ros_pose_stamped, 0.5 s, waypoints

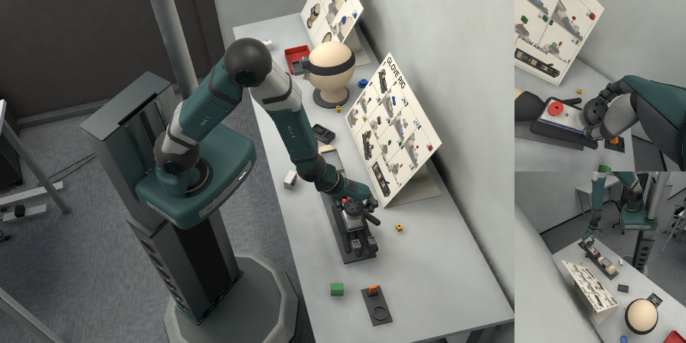R 411 265 177, -2 0 -100, 83 56 -1, 54, tips 15 11 124, 23 79 125, 6 79 125. Base. Camera 834 -439 1383, -47 42 -78, 77 63 -13
pose: {position: {x: 0.4108, y: 0.2647, z: 0.1775}, orientation: {x: -0.470, y: -0.882, z: 0.003, w: 0.009}}
gripper: {position: 0.0535}
thumb: {thumb_x: 0.0152, thumb_y: 0.0107, thumb_z: 0.1243}
index: {index_x: 0.0234, index_y: 0.0793, index_z: 0.1252}
middle: {middle_x: 0.0065, middle_y: 0.0792, middle_z: 0.1249}
base: {forward: 0.0000, left: 0.0000, turn_left: 0.000}

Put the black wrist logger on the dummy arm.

pose: {position: {x: 0.4098, y: 0.2655, z: 0.1839}, orientation: {x: -0.470, y: -0.883, z: 0.003, w: 0.009}}
gripper: {position: 0.0697}
thumb: {thumb_x: 0.0150, thumb_y: 0.0046, thumb_z: 0.1243}
index: {index_x: 0.0234, index_y: 0.0891, index_z: 0.1252}
middle: {middle_x: 0.0065, middle_y: 0.0890, middle_z: 0.1249}
base: {forward: 0.0001, left: 0.0000, turn_left: 0.000}
